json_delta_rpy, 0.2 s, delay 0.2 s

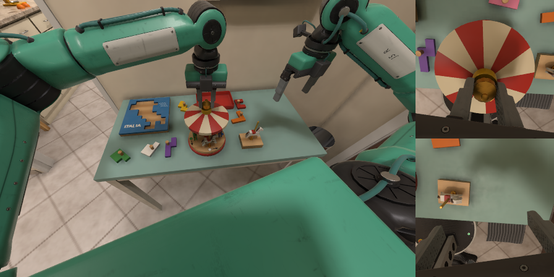R 385 -431 239, 0 0 -100, 0 -100 0, 110. L 468 -161 213, 1 0 -100, -37 -93 0, 28. Camera 123 -30 517, 55 -22 -81, -37 -93 0

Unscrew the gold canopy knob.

{"right": {"position": {"x": 0.1, "y": 0.1, "z": 0.0}}, "left": {"position": {"x": -0.9, "y": 0.0, "z": 0.4}, "grip": 0.40}}
